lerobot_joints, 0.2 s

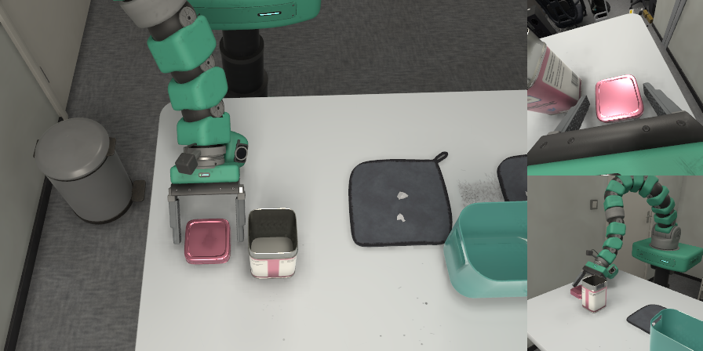R joints 3 14 21 33 -6 -15 140, 645 -47 22, 78 0 -62, 0 -100 0, 96. Torso joints 417. Camera 974 48 777, -51 0 -86, 3 100 -1
{"j1.pos": 3.2, "j2.pos": 14.1, "j3.pos": 21.2, "j4.pos": 33.5, "j5.pos": -6.4, "j6.pos": -15.0, "j7.pos": 139.8, "grip.pos": 87, "t1.pos": 417.2}

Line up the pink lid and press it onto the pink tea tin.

{"j1.pos": 3.1, "j2.pos": 14.2, "j3.pos": 21.3, "j4.pos": 33.4, "j5.pos": -6.4, "j6.pos": -15.1, "j7.pos": 139.8, "grip.pos": 87, "t1.pos": 417.2}
